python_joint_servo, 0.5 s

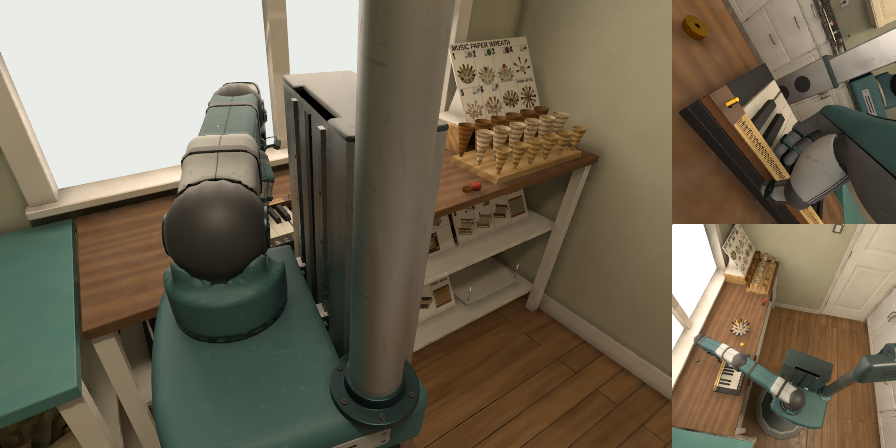R joints 101 78 36 110 152, -45 -534 60, 31 11 -94, -19 98 5, 32, tips 15 24 124, 22 71 126, 4 70 125. Torso joints 648. Base. Camera 57 393 574, -28 -80 -54, -94 33 0
arm.servo_j([1.770, 1.357, 0.634, 1.915, 2.649])
arm.gripper.move(0.032)
arm.move_thumb(0.015, 0.024, 0.124)
arm.move_index(0.022, 0.071, 0.126)
arm.move_middle(0.004, 0.070, 0.125)
torso.move(0.648)
base.move(0.000, 0.000, 0.000)

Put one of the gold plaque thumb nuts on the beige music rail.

arm.servo_j([1.771, 1.331, 0.657, 1.917, 2.648])
arm.gripper.move(0.036)
arm.move_thumb(0.015, 0.021, 0.124)
arm.move_index(0.021, 0.072, 0.126)
arm.move_middle(0.004, 0.073, 0.125)
